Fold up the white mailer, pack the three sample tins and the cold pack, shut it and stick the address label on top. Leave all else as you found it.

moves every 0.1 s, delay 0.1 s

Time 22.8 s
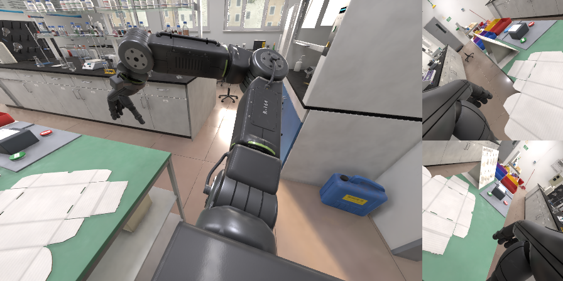C538 R435555341500600500405500531081t513490603i518589604m503589605r489590602l476588586e533525347 L376548246500600501595500470081t513510603i518411604m503410605r489410602l476412586e416517169 E428538

B500459500
B500471500
B500487500
hold
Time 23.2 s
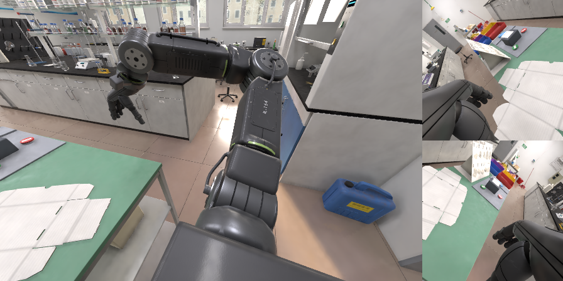C538 R435556340500600499405500531081t513490603i518589604m503589605r489590602l476588586e531524340 L376547244500600499595500470081t513510603i518411604m503410605r489410602l476412586e414516161 E428538

hold
hold
hold
hold
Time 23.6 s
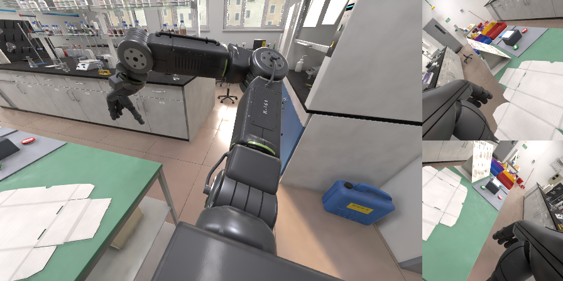C538 R435555341500600500405500531081t513490603i518589604m503589605r489590602l476588586e532525343 L376548245500600500595500470081t513510603i518411604m503410605r489410602l476412586e415516165 E428538

hold
hold
hold
hold
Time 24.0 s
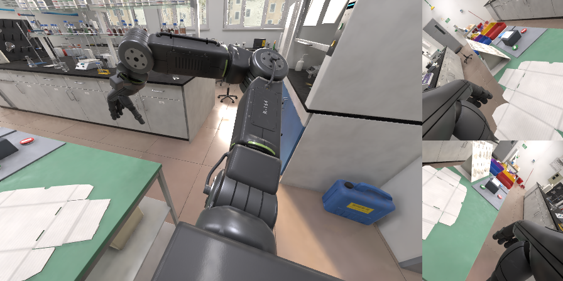C538 R435555341500600500405500531081t513490603i518589604m503589605r489590602l476588586e531525342 L376547245500600500595500470081t513510603i518411604m503410605r489410602l476412586e415516164 E428538

hold
E502500
E515502
E541506
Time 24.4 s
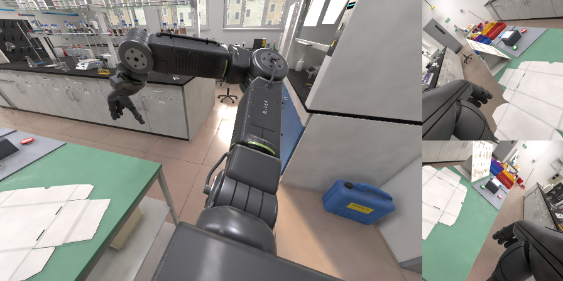C538 R435555341500600500405500531081t513490603i518589604m503589605r489590602l476588586e532525342 L376547245500600500595500469081t513510603i518411604m503410605r489410602l476412586e415516164 E428538

E574510
E606515
E631518
E647521
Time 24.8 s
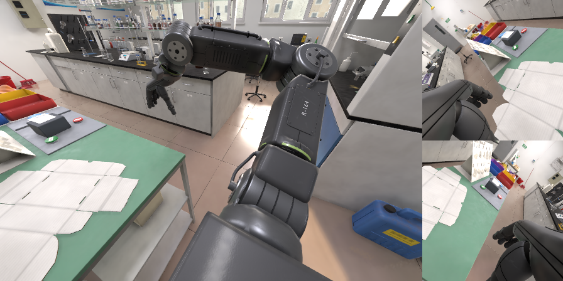C541 R475554355500600500419500559081t513490603i518589604m503589605r489590602l476588586e567524327 L389546283500600500581500441081t513510603i518411604m503410605r489410602l476412586e400515194 E446541

E653521
E647520
E629518
E602514
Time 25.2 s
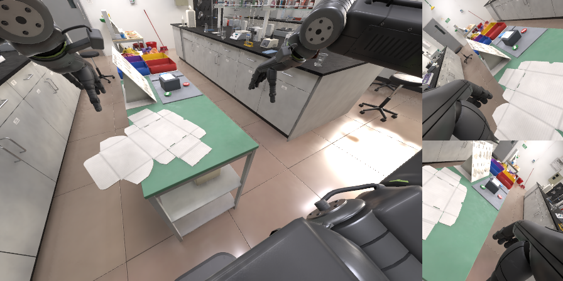C545 R548552349500600500463500593081t513490603i518589604m503589605r489590602l476588586e610522276 L436544334500600500537500407081t513510603i518411604m503410605r489410602l476412586e398513252 E478545

E567510
hold
hold
hold
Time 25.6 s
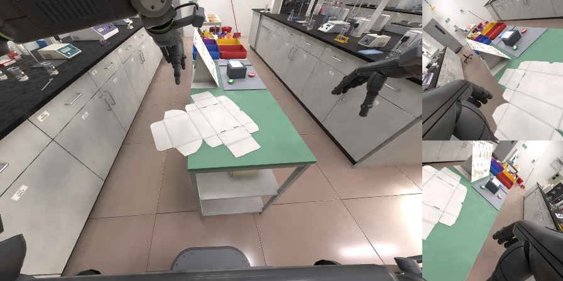C548 R588551324500600500499500600081t513490603i518589604m503589605r489590602l476588586e621520233 L479543349500600500501500400081t513510603i518411604m503410605r489410602l476412586e414512287 E499548

hold
hold
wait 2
B505500503
B515500509
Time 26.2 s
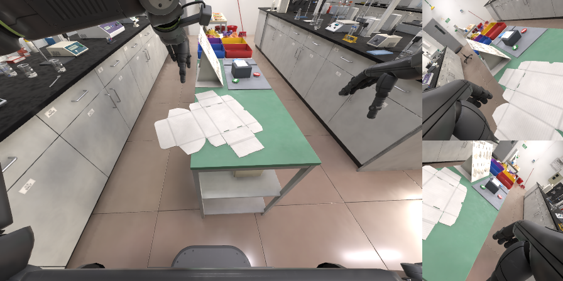C548 R589551323500600500500500600081t513490603i518589604m503589605r489590602l476588586e620521233 L480543350500600500501500400081t513510603i518411604m503410605r489410602l476412586e415512288 E500548

B527500516
B531501519
B526501516
B513500508
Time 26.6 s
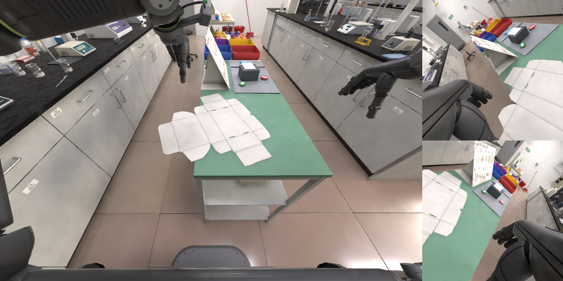C548 R589551323500600499500501600081t513490603i518589604m503589605r489590602l476588586e620520229 L480544350500600500501500400081t513510603i518411604m503410605r489410602l476412586e415512286 E500548

hold
hold
hold
hold
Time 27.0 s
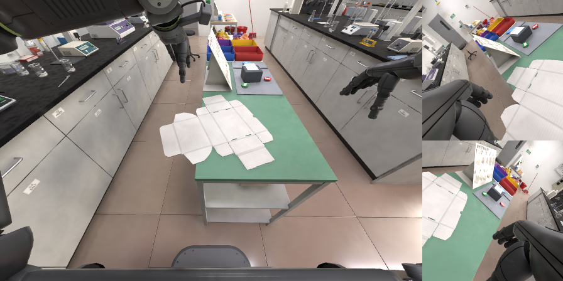C548 R589551323500600500500500600081t513490603i518589604m503589605r489590602l476588586e620521233 L480542349500600501500501400081t513510603i518411604m503410605r489410602l476412586e415512289 E500548

hold
hold
hold
hold
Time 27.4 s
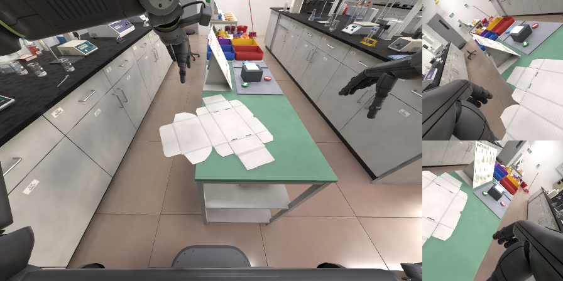C548 R589551323500600499500501600081t513490603i518589604m503589605r489590602l476588586e621520232 L480543349500600500501500400081t513510603i518411604m503410605r489410602l476412586e415512287 E500548

hold
hold
hold
R502500499500500501500
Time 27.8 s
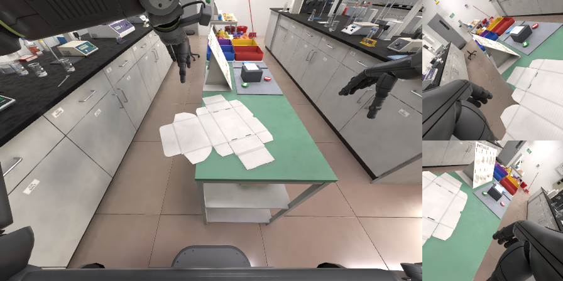C548 R589551323500600500500500600081t513490603i518589604m503589605r489590602l476588586e621520232 L480543350500600500501500400081t513510603i518411604m503410605r489410602l476412586e415512288 E500548

R509502500501500503500
R520507502501500507500e509521498
R530515506501500511500
R537526510501499515500e515547502
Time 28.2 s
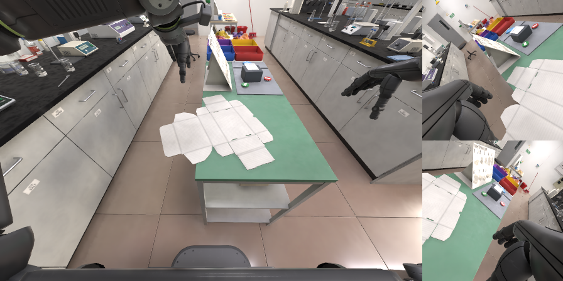C548 R593552324495600500500500600081t513490603i518589604m503589605r489590602l476588586e622524232 L480543350500600500501500400081t513510603i518411604m503410605r489410602l476412586e415512288 E500548

R537540515501496518500
R528554523502492519500e513569519
R511566533502486520500e507575534
R487575544502480518500e497576551
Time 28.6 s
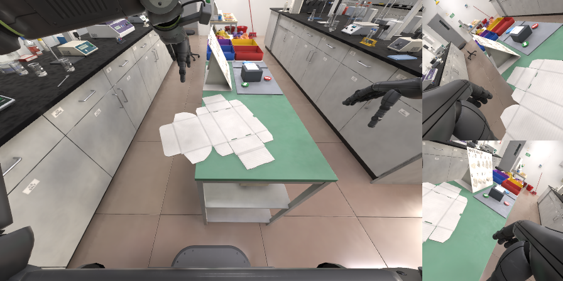C548 R604568331471596501492497600081t513490603i518589604m503590605r489590602l476588586e627548237 L480543350500600500500500400081t513510603i518411604m503410605r489410602l476412586e415512288 E500548

R459578555502474515500e485571567
R431572562504468510500e472558581
R407560565506464504500e460540590
R392545561508461497500e449521592
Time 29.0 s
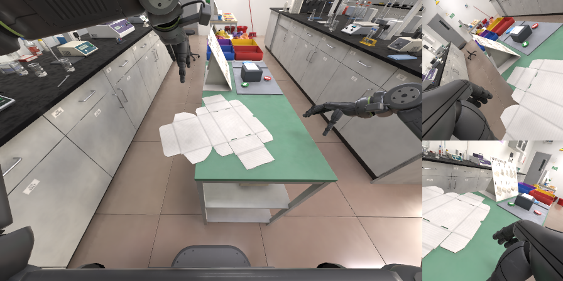C548 R586593350458590490460491591081t513490603i518589604m503590605r489590602l476588586e620569260 L480543349500600500501500400081t513510603i518411604m503410605r489410602l476412586e414512287 E500548

R386530554511460491500e441503589
R391516546513461486500e437487581
R402504538515464482500e437475568
R418495530516469481500e440469557
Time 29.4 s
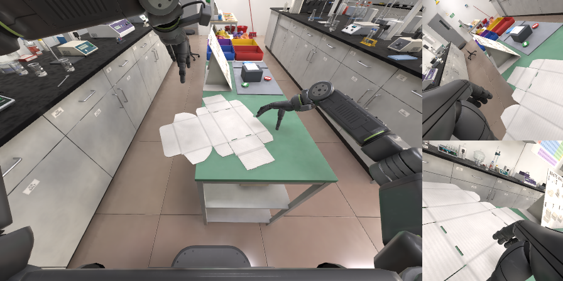C548 R555602365472595485427489567081t513490603i518589604m503590605r489590602l476588586e606570282 L480543349500600500501500400081t513510603i518411604m503410605r489410602l476412586e415512287 E500548

R435489523515474481500e447467542
R452488517513479483500
R468489512510485487500e467477519
R482492507507491492500
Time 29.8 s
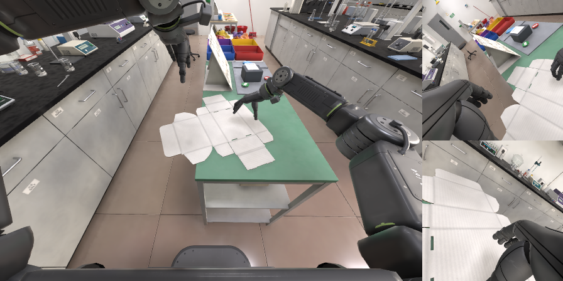C548 R535599373495600495409497541081t513490603i518589604m503590605r489590602l476588586e588560298 L480543349500600500501500400081t513510603i518411604m503410605r489410602l476412586e415512287 E500548

R492495503
hold
hold
hold
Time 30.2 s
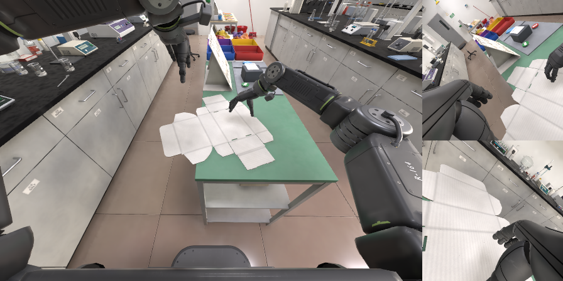C548 R532598375500600500407500536081t513490603i518589604m503590605r489590602l476588586e583556301 L480543349500600500501500400081t513510603i518411604m503410605r489410602l476412586e415512287 E500548

hold
hold
R499499498
R499498497
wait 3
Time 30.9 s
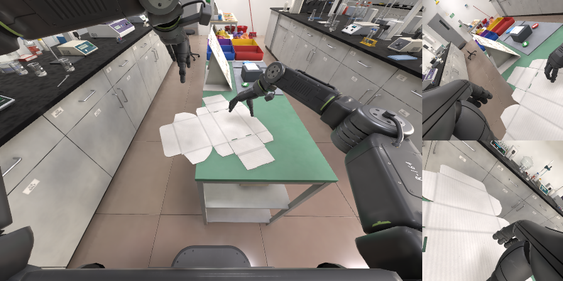C548 R532598375500600500407500536081t513490603i518589604m503590605r489590602l476588586e584556300 L480543349500600500501500400081t513510603i518411604m503410605r489410602l476412586e415512287 E500548

R500503499t500501501i500499501m500498500r500498500l500499501
R499508498t500505501i500498501m500499500r500494500l500496502
R499514498t500519504i500490503m500495501
R499518499t500507501i500496501m500495500r500497500l500498501
R500521498t500508500i500492500m500491500r500494500l500496502
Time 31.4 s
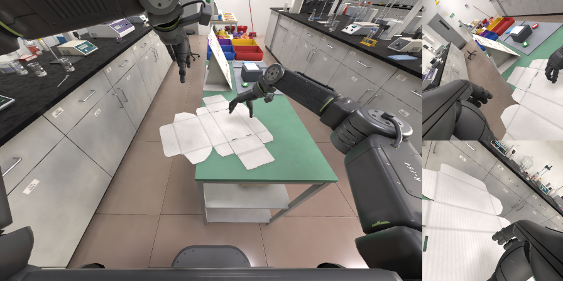C548 R532601375500600500407500536072t513500606i518583606m503586606r490584602l476584588e584558300 L480543349500600500501500400081t513510603i518411604m503410605r489410602l476412586e415512287 E500548

R499522498t500504498i500494498m500489499r500489500l500495502
R500519498500501500500t500506499i500495499m500488500r500488500l500494503
R500514498t500507499i500493499m500489500r500489500l501492503
R500508499t500504500i500495500m500495500r500495500l501490502
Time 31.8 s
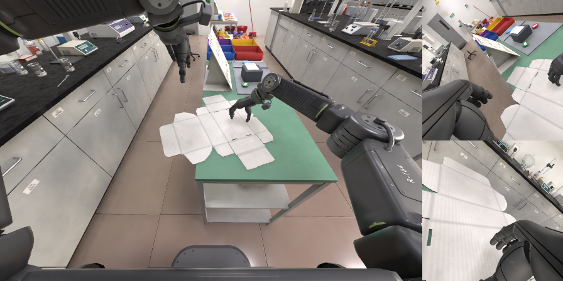C548 R532607374500600500407500536057t513506605i518575605m503575605r490574602l476579590e584561300 L480543349500600500501500400081t513510603i518411604m503410605r489410602l476412586e415512287 E500548

Rt500503500m500496500r500497500
Rt500503500i500499500m500499500
Rt501515498i500493499m500495499
Rt500501500i500499500m500499500
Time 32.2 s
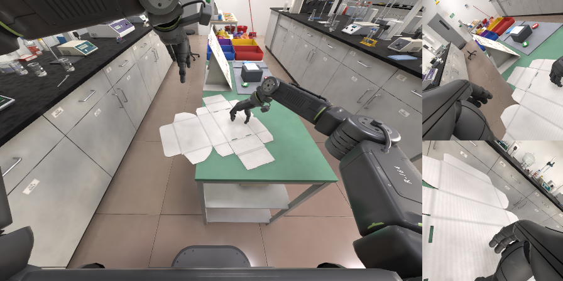C548 R532609375500600500407500537045t513511604i518570605m503568605r490569602l477569592e584562300 L480543349500600500501500400081t513510603i518411604m503410605r489410602l476412586e415512287 E500548

Rt500497500i500499500
R500500498
R500502498m500501500
R500503498
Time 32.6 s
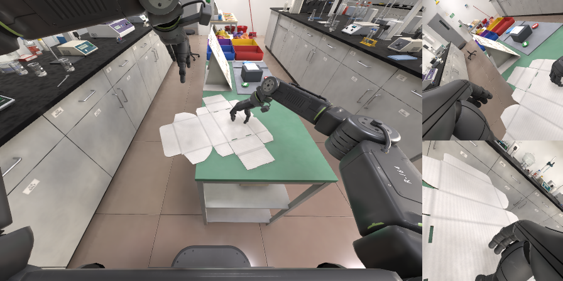C548 R532609374500600500407500537043t513512604i518568605m503567605r490569602l477569592e584562300 L480543349500600500501500400081t513510603i518411604m503410605r489410602l476412586e415512287 E500548

R500504499
R500504499
R500504499
R500504498
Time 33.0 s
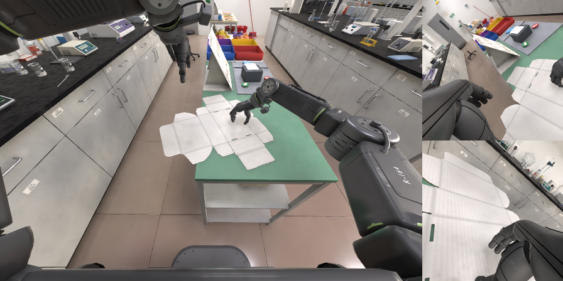C548 R532611374500600500407500537044t513511604i518568605m503568605r490569602l477569592e583563300 L480543349500600500501500400081t513510603i518411604m503410605r489410602l476412586e415512287 E500548

R500505498
R500505498500499499500
R500505499
R500505499
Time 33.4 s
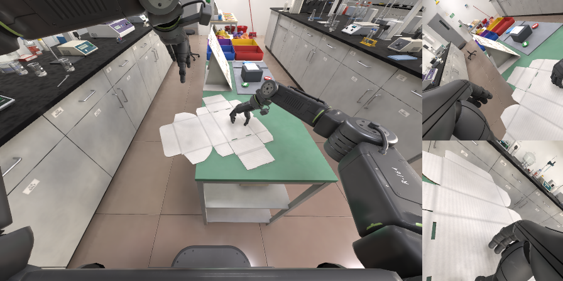C548 R532613374500600500407500536044t513511604i518568605m503568605r490569602l477569592e583564300 L480543349500600500501500400081t513510603i518411604m503410605r489410602l476412586e415512287 E500548

R500505499
R500505499
R500504499
R500503499
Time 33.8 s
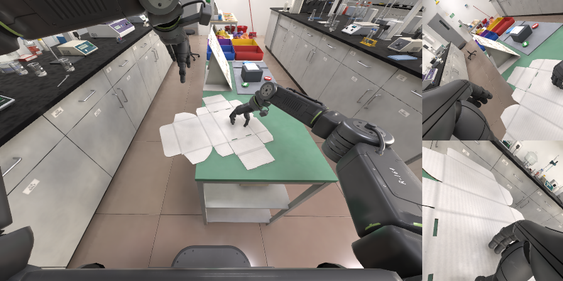C548 R532615374501600499407501536044t513511604i518568605m503568605r490569602l477569592e583565300 L480543349500600500501500400081t513510603i518411604m503410605r489410602l476412586e415512287 E500548

hold
hold
hold
R500500498
R500501498
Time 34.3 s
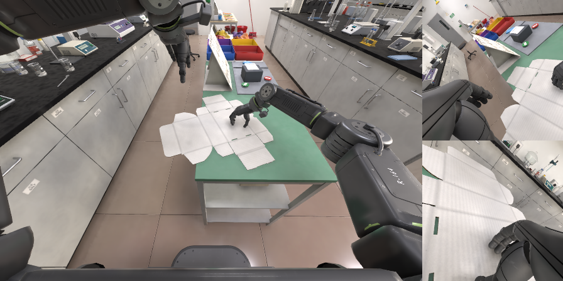C548 R532616374501600500407501536044t513511604i518568605m503568605r490569602l477569592e583565300 L480543349500600500501500400081t513510603i518411604m503410605r489410602l476412586e415512287 E500548

R500502498
R500503499
R500504499
R500499499
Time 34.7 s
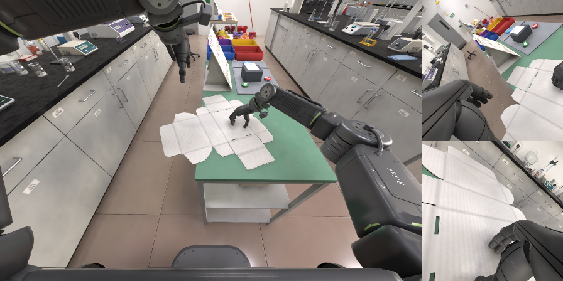C548 R532616375500600500407500536044t513511604i518568605m503567605r490569602l477569592e583566300 L480543349500600500501500400081t513510603i518411604m503410605r489410602l476412586e415512287 E500548

hold
hold
hold
hold
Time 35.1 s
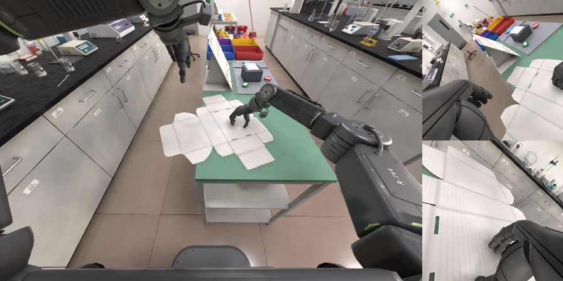C548 R532616374501600500407501536044t513511604i518568605m503568605r490569602l477569592e583565300 L480543349500600500501500400081t513510603i518411604m503410605r489410602l476412586e415512287 E500548

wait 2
R500501499
R500503499
R500506499
R500507499
Rm500500501
R501506499
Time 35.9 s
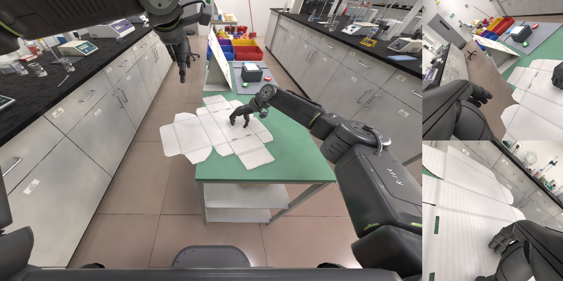C548 R532616375500600500407500536044t513511604i518568605m503567605r490569602l477569592e582566301 L480543349500600500501500400081t513510603i518411604m503410605r489410602l476412586e415512288 E500548

hold
R501505499m500501501
Ri500500501
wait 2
R500506499500500499500 Lt502499500i500499500
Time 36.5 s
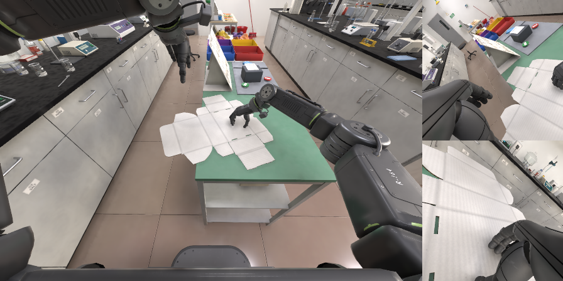C548 R532616375500600500407500536044t513511604i518567606m504567605r490569602l477569592e582566301 L480543350500600500501500400081t513510603i518411604m503410605r489410602l476412586e415512288 E500548

Rm499501501 Lt523485502i501495498m500495499r500499500
Lt545460494i502481490m500484497r499491497l499498498
Ri500501500 Lt547436477i504473482m500475492r498479490l496495497
R501506499 Lt521425463i504477482m500470484r497476485l493489491
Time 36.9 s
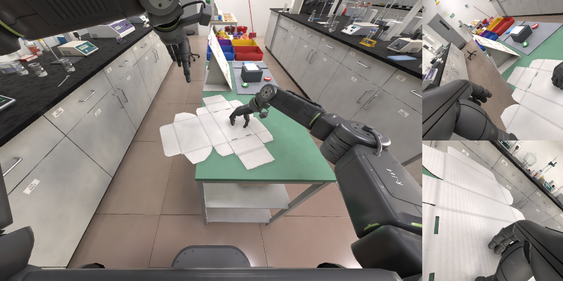C548 R532616375499600501407499536044t513511604i517567606m503567605r490569602l477569592e583566301 L480543350500600500501500400075t548487603i519399599m503399604r489404601l476412586e415512288 E500548

Lt491439465m500481488r497483488l491486487
Rm500502501 Li501496495m500490492r498491493
Lt485485492i500497496m500494494r499493493
hold
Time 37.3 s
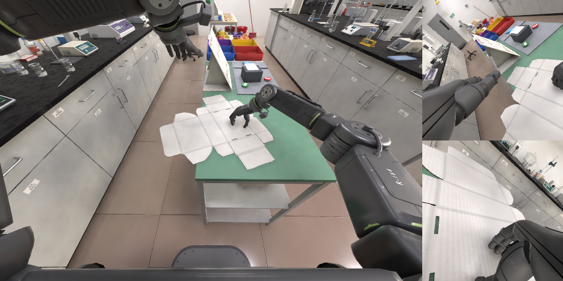C548 R532616375500600501407499536044t513511604i517567605m503567605r490569602l477569592e583566301 L480543350500600500501500400027t554418566i522382584m503376590r486383587l468400576e415512288 E500548

Rt500500501 Lt496498499r500500499l499498497
R500505499 L501502499499501500500r500501500
Rm499503501 L504506499498504499500r499497496
Rm499503500 L508512497497507498500e498513508
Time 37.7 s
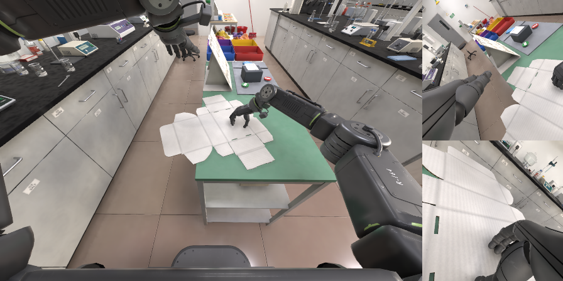C548 R532616375500600500407500536043t513511605i518567606m503567605r490569602l477569592e583566301 L480543349500600500500500400025t546413563i522380581m503371586r486383587l467398574e415512288 E500548

L511518495495511497500
L514523493493514495500r500497496e494528514
Ri501501499 L516528491492517493500e493536516
Rt499500499 L517531490491519491500e491544517
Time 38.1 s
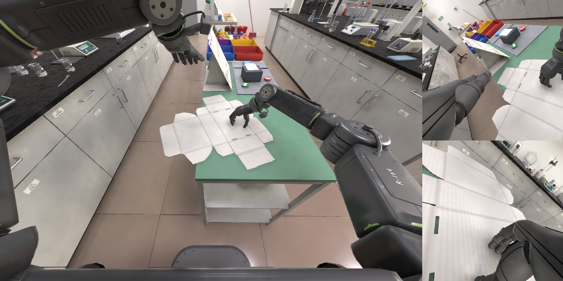C548 R532616375500600500407500536044t513511605i518567606m503569605r490569602l477569592e582566301 L483548348502600495489495401025t546413563i522380581m503371586r485381585l467398574e414517291 E500548

Rm500501500 L517532488492522489500r500501500e490550516
Ri500500501m501500501 L515533487492523487500r500498497e489556514
Rt499500500i499500501 L512533486493524485500e487562510
L508533486494523482500e486567505
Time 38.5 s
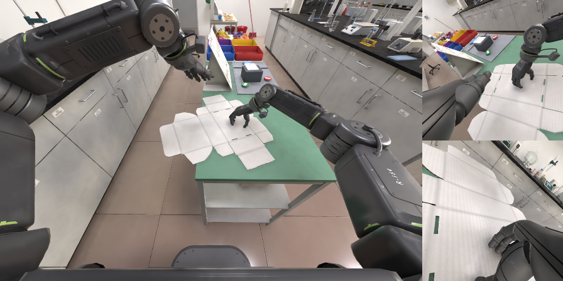C548 R532616375500600500407500536045t513511604i518568605m503569605r490569602l477569592e582566301 L490560343512598482462488408025t546413563i522380581m503371586r486382587l466398573e410537297 E500548

Ri499500500e497504501 L502533486496522480500e484572499
L495532488499520479500e483575491
Rt501500500i499500500m501500501 L487532490502517479500e482576483
R501505498 L480533492504513479500e482575474
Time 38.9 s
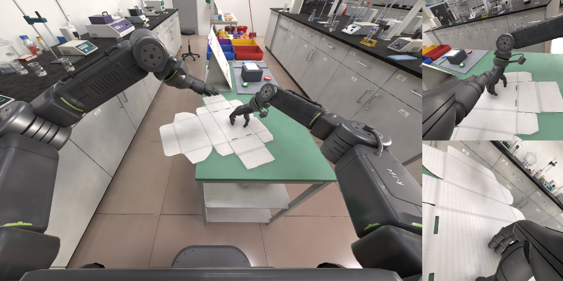C548 R532616375500600500407500536045t512511604i518568605m503568605r490569602l477569592e583566300 L491569339526593474440494420025t546413563i522380581m503371586r486381586l466398573e406555296 E500548

L472534494506509479500e482573466
L464535495508505481500l500500499e481568458
Rm501499501 L458537495510502484500e481562451
L452539494512499487500l500499498e482554445
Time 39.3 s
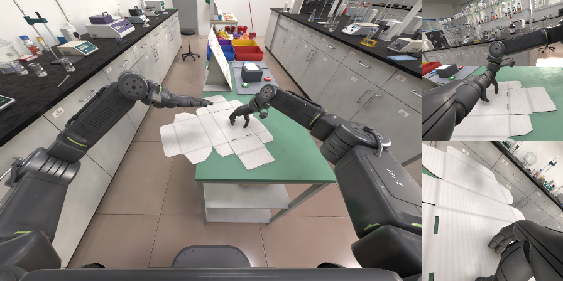C548 R532616375500600501407500536045t512511604i518568605m503568605r490569602l477569592e583566300 L484580337544586476431515429025t546413563i522380581m503371586r486381585l466398573e399580286 E500548

Rt501500501 L448540492513497491500e482546441
L444540488514495495500e483537438
L442539486514494500500e483528438
L443536484514493503500e484519439
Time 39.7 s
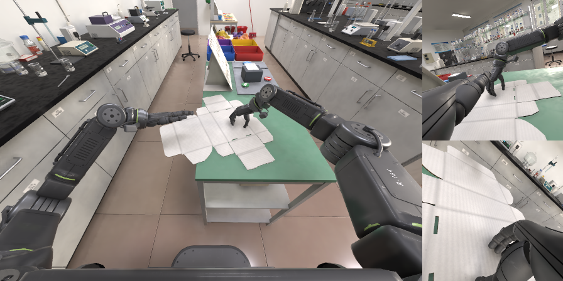C548 R532616375500600501407500536044t512511605i517568605m503568605r490569602l477569592e583566300 L465594334556582492437536431025t546413563i522380581m503371586r486381585l467399574e392598261 E500548

L445533482513493506500e485511442
L447529480513494509500
Rt501500500m501499500 L451525479512495511500e487499450
L455521479511496513500
